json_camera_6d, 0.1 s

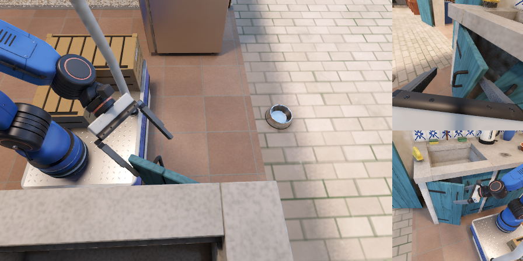R -122 64 606, 65 70 29, -59 71 -39, 128. Camera 1307, 3 -46 -89
{"arm": {"position": [-0.122, 0.064, 0.606], "rotation": [0.479, -0.083, -0.874, -0.591, 0.705, -0.391], "gripper": 0.128}}

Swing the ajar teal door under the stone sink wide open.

{"arm": {"position": [-0.107, 0.029, 0.626], "rotation": [0.498, -0.107, -0.861, -0.540, 0.738, -0.404], "gripper": 0.128}}
